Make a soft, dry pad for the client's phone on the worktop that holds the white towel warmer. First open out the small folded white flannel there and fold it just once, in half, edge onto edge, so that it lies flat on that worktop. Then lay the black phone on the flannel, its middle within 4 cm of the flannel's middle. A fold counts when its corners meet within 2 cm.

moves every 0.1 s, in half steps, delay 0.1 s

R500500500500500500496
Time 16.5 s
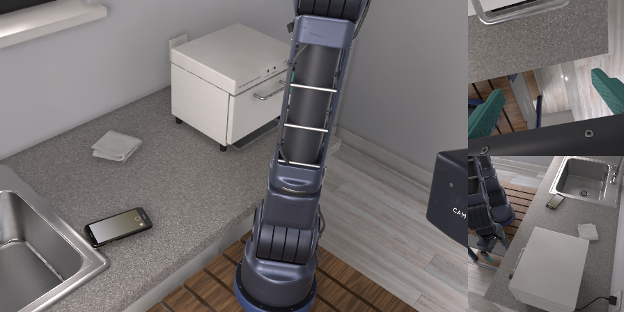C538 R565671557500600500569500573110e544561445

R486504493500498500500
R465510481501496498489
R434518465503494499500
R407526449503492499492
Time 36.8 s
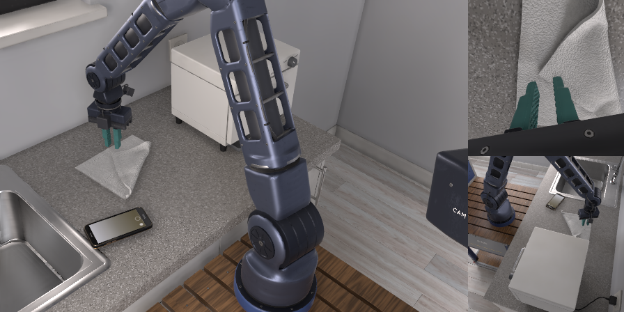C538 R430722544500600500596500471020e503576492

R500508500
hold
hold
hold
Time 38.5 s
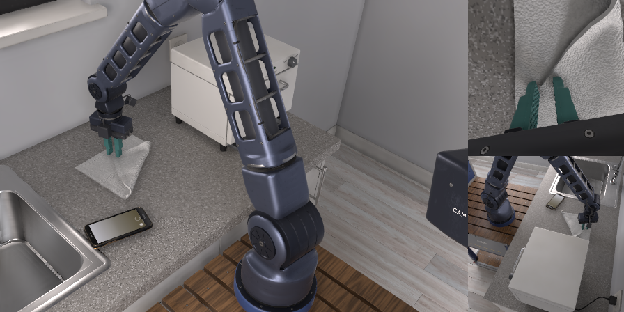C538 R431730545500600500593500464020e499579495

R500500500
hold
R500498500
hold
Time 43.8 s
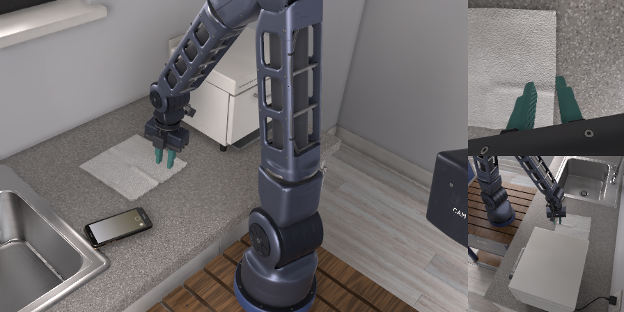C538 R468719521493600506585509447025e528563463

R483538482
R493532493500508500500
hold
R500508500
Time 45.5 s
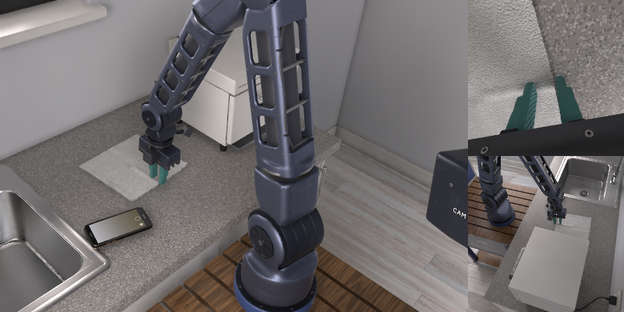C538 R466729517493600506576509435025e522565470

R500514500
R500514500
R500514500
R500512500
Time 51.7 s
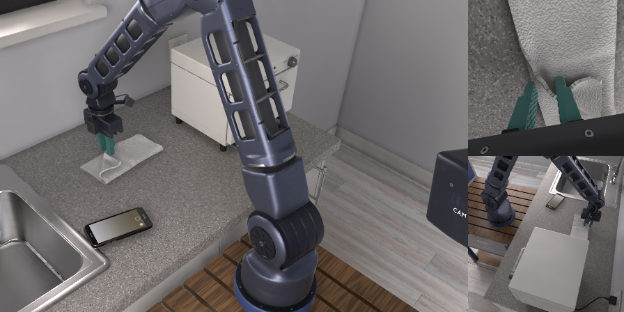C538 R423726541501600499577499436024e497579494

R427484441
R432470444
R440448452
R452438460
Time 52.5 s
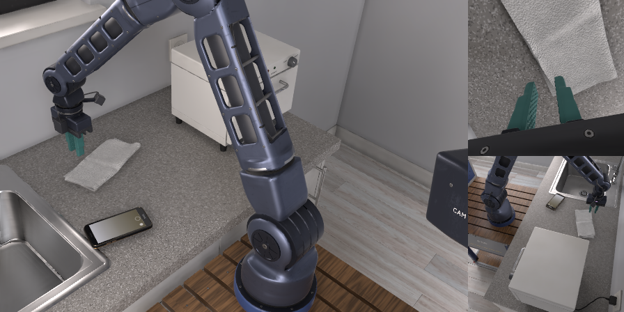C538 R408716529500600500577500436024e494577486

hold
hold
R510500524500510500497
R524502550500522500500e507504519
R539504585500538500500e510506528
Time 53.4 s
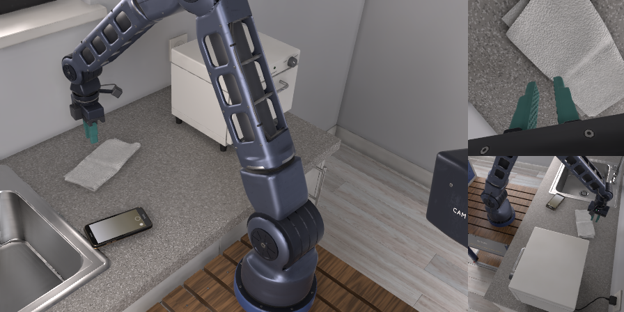C538 R418717550500600499553500415021e496579492

R544520592501542498500
R527532560501528498500
R515540532
R507532514
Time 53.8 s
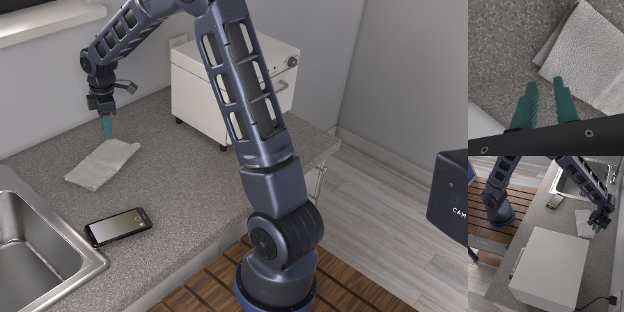C538 R424721562500600499536499407021e494582497

R502520504
hold
hold
hold
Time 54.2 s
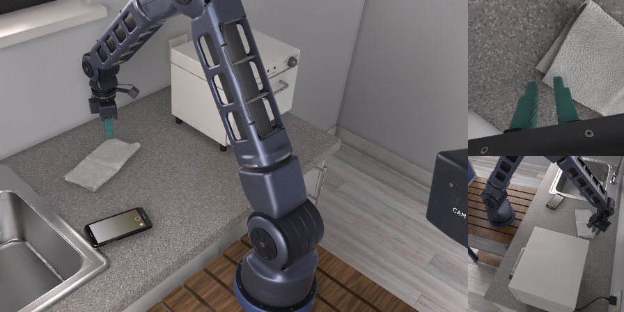C538 R424724562501600500536500407021e493583499

hold
R501502498496498499500
R501506496488496497500
R502510494482494495500
R501512496485494494500
R499514497
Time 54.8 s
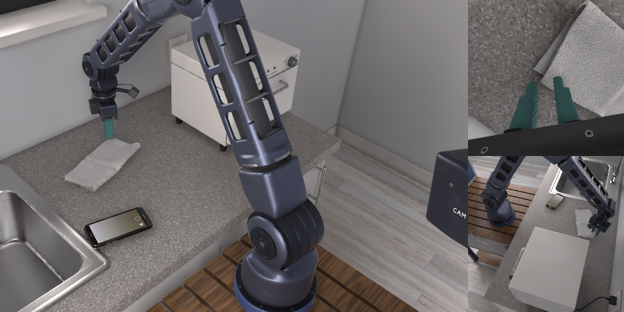C538 R424725562502600494538493408021e493585502

R499516497
R500516500e500508514
R500514500
R502514501
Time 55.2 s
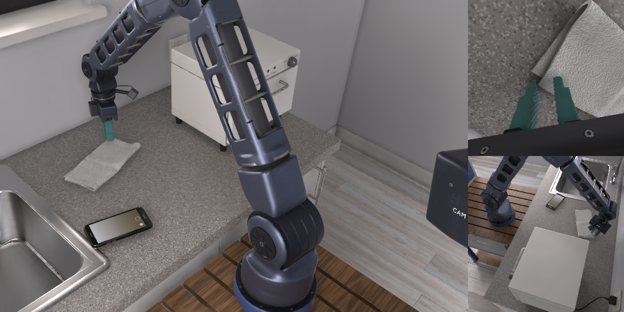C538 R424727561504600491539490408021e492586504

R500514500
R500516500
R500516500
R500514500500500500497
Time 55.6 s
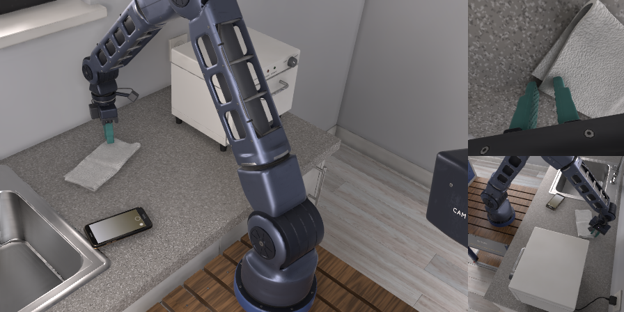C538 R424729562504600491539490408021e492587505

R500510500500500500508
R500498500
hold
hold
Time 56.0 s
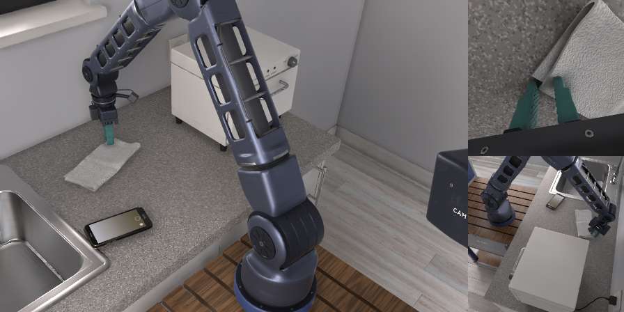C538 R424730562504599491539490408018e491587506

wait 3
R500502500500500500491
R500502500498500499491
R500502500498502499491
hold
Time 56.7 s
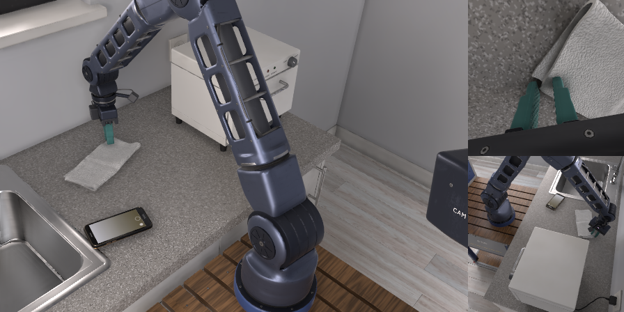C538 R424730562504599490539490408010e491587506

R500502500500500500495
R500502500500500500495
hold
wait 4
R507486500
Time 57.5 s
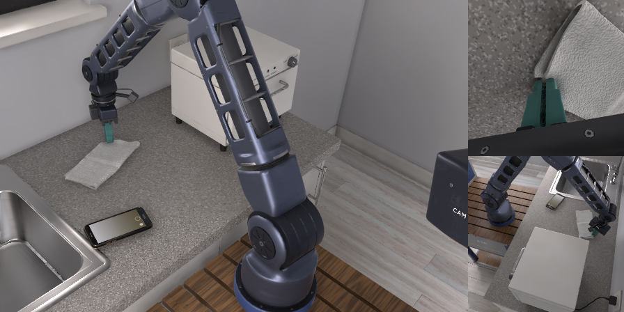C538 R424730561504599490538489408003e491587506

R516472501
R527468506502506501500
R532476510502510501500
R529496507501512498500
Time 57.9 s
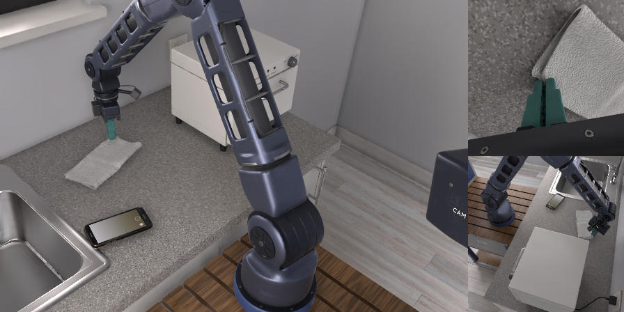C538 R428726562504599490536490407003e494585504

R521516502
R510520500
R506514499500502500500
hold
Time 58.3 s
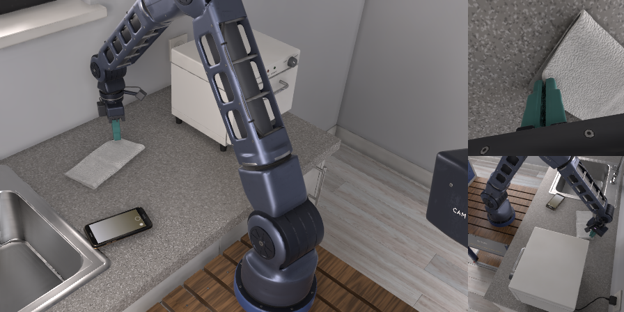C538 R430728562504599490533490406003e494585504

hold
hold
R499500502500502500519
hold
hold
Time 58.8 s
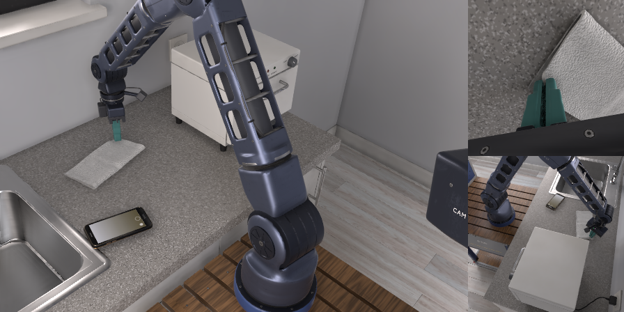C538 R430728563504599490532490406003e494585504

R501498503
hold
hold
R500500500
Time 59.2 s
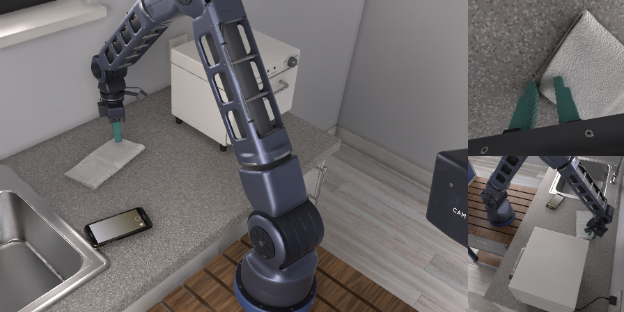C538 R430728563504599490532490406022e494585504

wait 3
R497474505500498500500
R496448502500498500510
R502432472502494501500
R512432429502494501521
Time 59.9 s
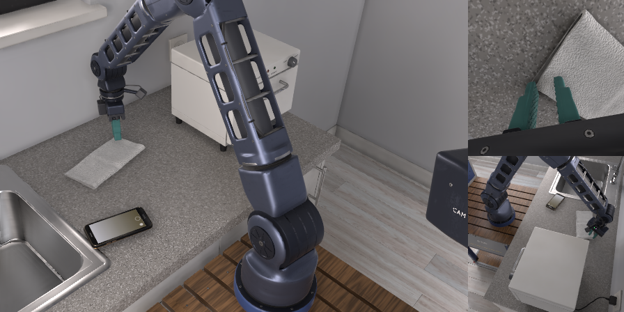C538 R430724563504599490532490406022e496583501

R518438387504492501500
R525444363504490501522
R529452350504490501500
R530462344503490502511
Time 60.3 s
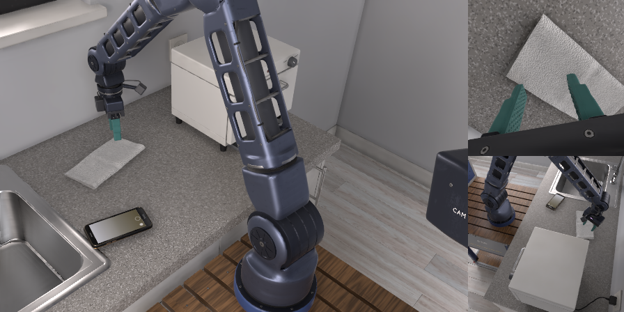C538 R432714546503600493537492407054e504573486

R531476343503490502500
R533488341503490502512
R534498339503490502500
R534504339503490502511
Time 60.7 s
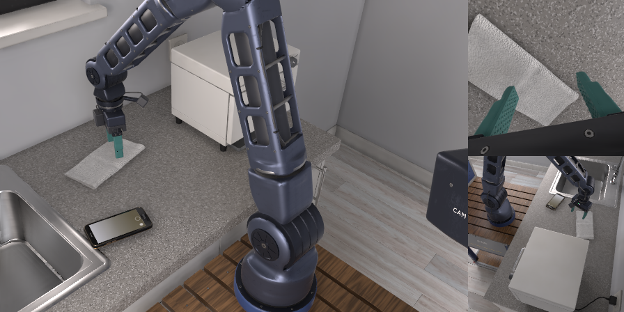C538 R437710521502600495542495409077e513567470

R533508337503490502500
R534508339503490502511
R534508339503490502500
R534510347503490502505
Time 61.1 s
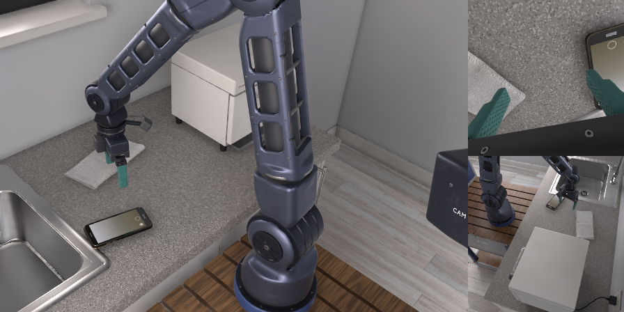C538 R442711495501600498547498412099e522563457

R529518368503492502500
R522528396502494501500
R513540434502496501500
R507546464
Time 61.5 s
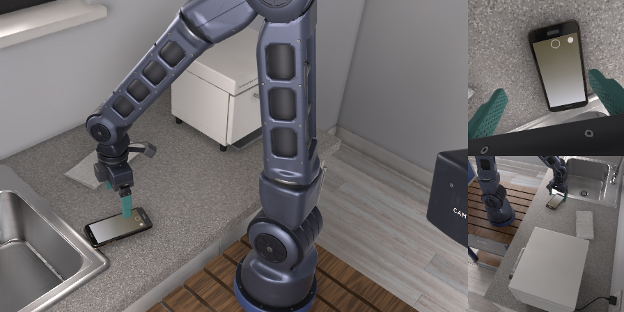C538 R447715475500600500551500414104e526562452

R503538485
hold
hold
hold
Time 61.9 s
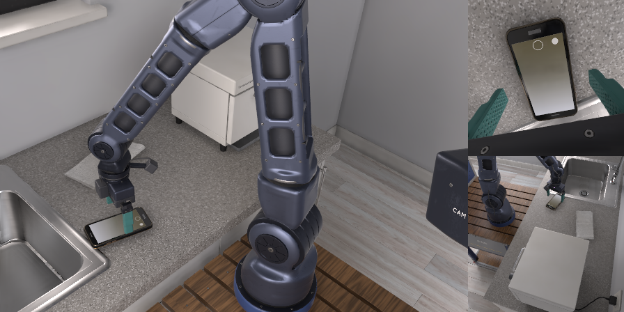C538 R447720472500600500551500414104e522563453

hold
R500522500
R499544497
R499556497498500499500e445514538
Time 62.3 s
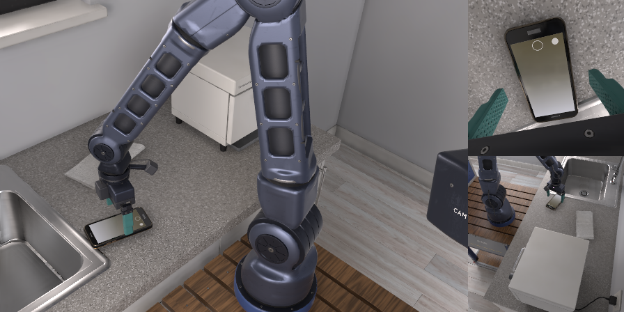C538 R447723472500600500551500414104e520563455

R499554497
R500536500
R498520499
hold
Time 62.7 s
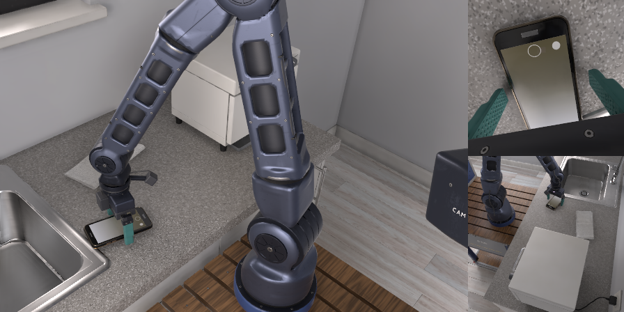C538 R447730472500600500551500414104e513565460

R500502500500500500495
hold
hold
hold
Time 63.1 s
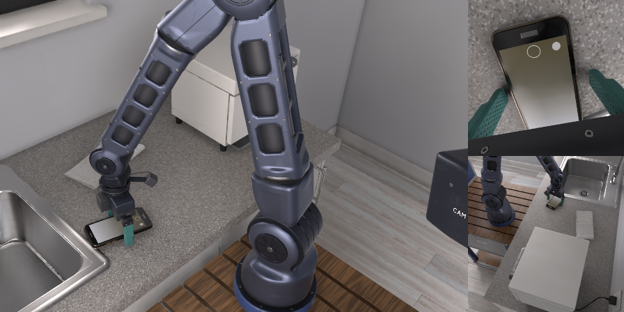C538 R447730472500600500551500414099e512565460

R500500500500500500495
hold
R500500500500500500495
hold
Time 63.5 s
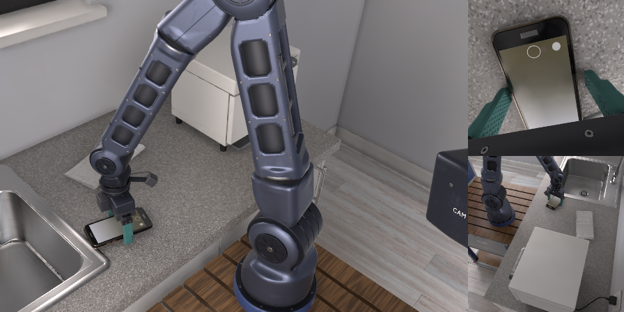C538 R447730472500600500551500414089e512565460

R500500500500500500495
hold
R500500500500500500495
hold
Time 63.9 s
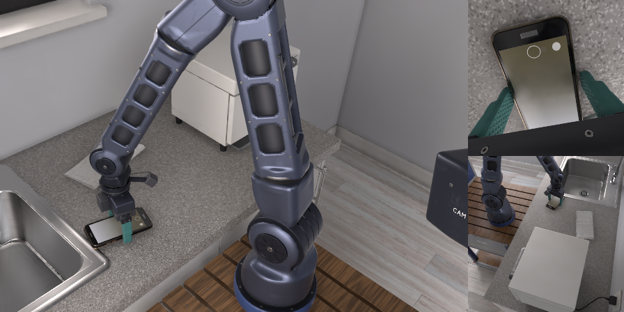C538 R447730472500600500551500414079e512565460

R500498500500500500495
hold
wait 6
R498470499
R499442502
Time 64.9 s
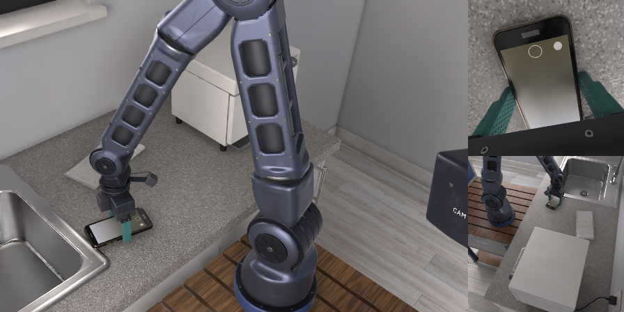C538 R447730472501600500551499414079e513565459

R496416509
R493410524500498500500
R484428552500490500500
R475452580500482500500
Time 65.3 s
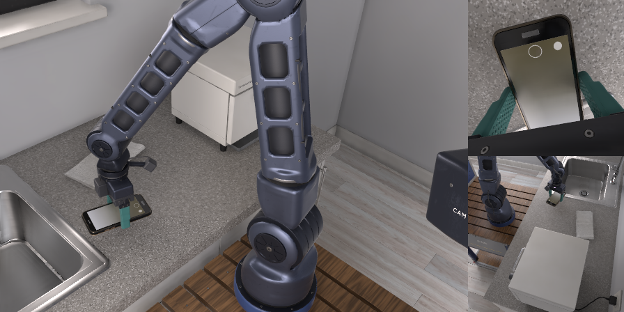C538 R446717475500600500553500415079e524562453

R468478604500476500500
R465490616500472500500
R462498624502472501500
R463500627502472501500
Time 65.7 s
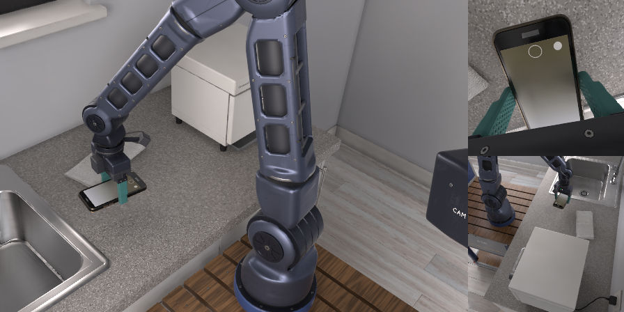C538 R441714492500600499564499423079e520564460

R462500628502472501500
R462500628502472501500
R462500628500472500500
R463502627500472500500
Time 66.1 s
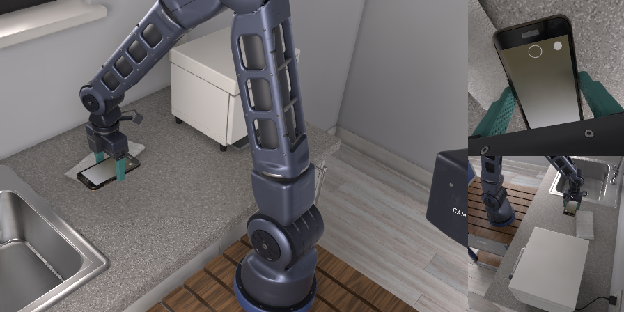C538 R434714512500600500575500434079e512567470

R462502628500472500500e463528579
R463506622502474501500e465530580
R471522601502478501500
R478540572502484501500
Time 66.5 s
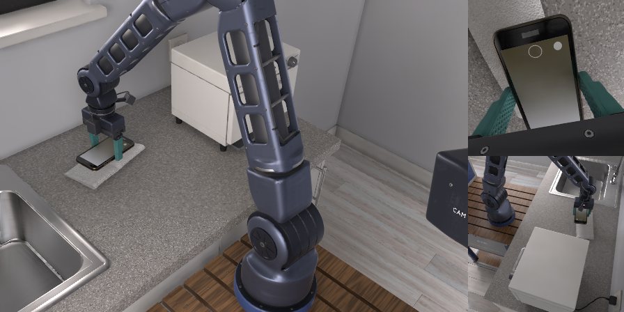C538 R429715532500600500584500446079e507572483

R486554542
R492556519
R498540506
hold
